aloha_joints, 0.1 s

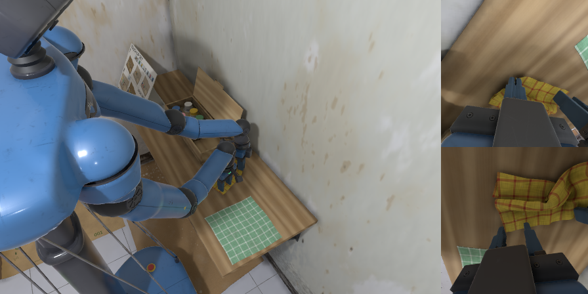R joints -33 26 60 1 -86 -76, 498 54 835, -1 3 -100, 95 31 0, 40. L joints -7 42 30 8 -75 -51, 622 110 830, -5 -12 -99, -82 -56 11, 2. Torso joints 756. Base. Camera 78 -659 1900, 35 62 -71, 87 -50 -1
[-0.120, 0.740, 0.521, 0.142, -1.301, -0.886, 0.03, -0.571, 0.456, 1.050, 0.026, -1.510, -1.321, 0.43, 0.756, 0.000, 0.000, 0.000]

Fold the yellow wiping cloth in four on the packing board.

[-0.119, 0.742, 0.516, 0.142, -1.300, -0.887, 0.00, -0.572, 0.470, 1.006, 0.021, -1.486, -1.329, 0.43, 0.756, 0.000, 0.000, 0.000]
